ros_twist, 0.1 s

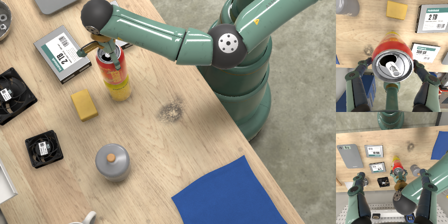R 359 0 435, 0 0 -100, 0 100 0, 83, tips 0 -50 96, 0 49 97. L 473 29 233, 0 0 -100, 0 -100 0, 60, tips 0 36 97, 0 -34 97. Camera 587 467 1131, -17 -27 -95, -85 53 0

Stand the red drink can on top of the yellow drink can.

right_twist: {linear: {x: 0.000, y: 0.000, z: 0.000}, angular: {x: 0.00, y: 0.00, z: 0.00}}
right_gripper: {position: 0.083}
right_thumb: {thumb_x: 0.000, thumb_y: 0.000, thumb_z: 0.000}
right_index: {index_x: 0.000, index_y: 0.000, index_z: 0.000}
left_twist: {linear: {x: -0.002, y: 0.000, z: -0.006}, angular: {x: 0.00, y: 0.00, z: 0.00}}
left_gripper: {position: 0.045}
left_thumb: {thumb_x: 0.000, thumb_y: 0.000, thumb_z: 0.000}
left_index: {index_x: 0.000, index_y: 0.000, index_z: 0.000}
